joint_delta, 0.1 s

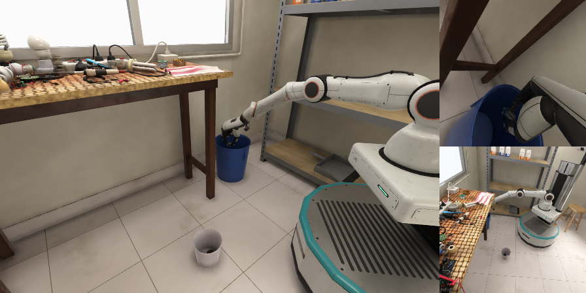R joints 53 90 34 39 27 -88, 633 -636 265, 1 -22 -98, 97 -23 6, 8, tips 22 45 176, 24 86 178, 9 64 89, -14 61 79, -31 60 72. Torso joints 164. Camera 579 592 899, 8 -88 -48, -99 -10 2

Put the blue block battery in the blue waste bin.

R500490510501500499492t505536486i504465484m500500500r499500500l501500501 T472
